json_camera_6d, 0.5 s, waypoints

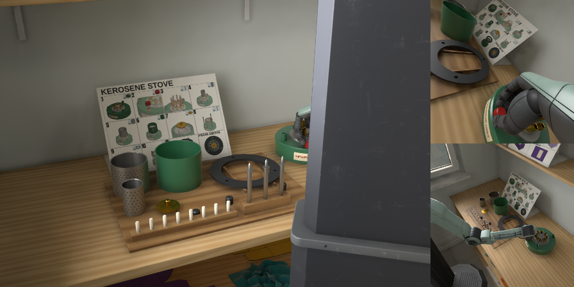R 313 -9 1571, 2 91 41, -80 -23 55, 21, tips 20 35 149, 31 72 149, 8 79 151, -13 52 68. Base. Camera 721, -2 -91 -41
{"arm": {"position": [0.313, -0.009, 1.571], "rotation": [-0.594, 0.336, -0.731, -0.804, -0.231, 0.548], "gripper": 0.021, "thumb": [0.020, 0.035, 0.149], "index": [0.031, 0.072, 0.149], "middle": [0.008, 0.079, 0.151], "ring": [-0.013, 0.052, 0.068]}, "base": [0.000, 0.000, 0.000]}

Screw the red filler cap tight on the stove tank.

{"arm": {"position": [0.313, -0.010, 1.572], "rotation": [-0.015, 0.408, -0.913, -1.000, 0.012, 0.022], "gripper": 0.036, "thumb": [0.019, 0.028, 0.149], "index": [0.030, 0.084, 0.150], "middle": [0.008, 0.084, 0.150], "ring": [-0.013, 0.049, 0.077]}, "base": [0.000, 0.000, 0.001]}
